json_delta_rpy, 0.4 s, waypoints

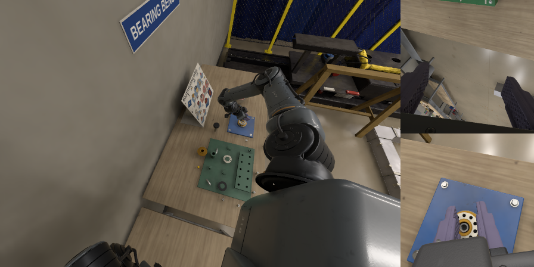R 117 -727 986, -59 -41 -70, -57 82 0, 25. L 200 188 1239, -53 37 -76, -15 -93 -35, 94. Base. Head -66 60. Camera 187 -61 1765, 20 -45 -87, -91 -41 0

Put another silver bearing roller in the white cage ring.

{"right": {"position": {"x": -134.9, "y": 79.2, "z": -19.9}, "rotation": {"roll": 0.2, "pitch": 0.1, "yaw": 1.1}}, "left": {"position": {"x": 0.1, "y": 0.2, "z": 0.1}}, "head": {"pan": 0.1, "tilt": 0.0}}
